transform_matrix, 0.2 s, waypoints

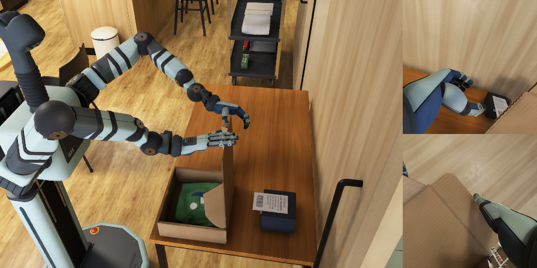R 617 -24 1099, 67 13 -73, 72 14 68, 25, tips 47 87 62, 22 121 82, 4 129 86, -15 122 82. L 657 187 1042, 45 -78 -43, -86 -51 1, 50, tips 13 -8 104, 17 -70 105, 4 -71 105, -11 -71 102. Base. Camera 753 -818 1869, -17 74 -65, 98 19 -4
right matrix: -0.190 0.721 0.666 0.617 0.982 0.139 0.129 -0.024 0.001 0.678 -0.735 1.099; gripper: 0.025; thumb: 0.047 0.087 0.062; index: 0.022 0.121 0.082; middle: 0.004 0.129 0.086; ring: -0.015 0.122 0.082
left matrix: 0.228 -0.861 0.455 0.657 -0.368 -0.509 -0.778 0.187 0.901 0.010 -0.433 1.042; gripper: 0.050; thumb: 0.013 -0.008 0.104; index: 0.017 -0.070 0.105; middle: 0.004 -0.071 0.105; ring: -0.011 -0.071 0.102
base: 0.000 0.000 0.000

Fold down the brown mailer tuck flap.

right matrix: -0.189 0.722 0.666 0.617 0.982 0.139 0.129 -0.024 0.001 0.678 -0.735 1.099; thumb: 0.047 0.088 0.062; index: 0.022 0.121 0.081; ring: -0.015 0.121 0.082
left matrix: 0.228 -0.861 0.455 0.657 -0.368 -0.509 -0.779 0.187 0.901 0.011 -0.433 1.042; thumb: 0.012 -0.008 0.104
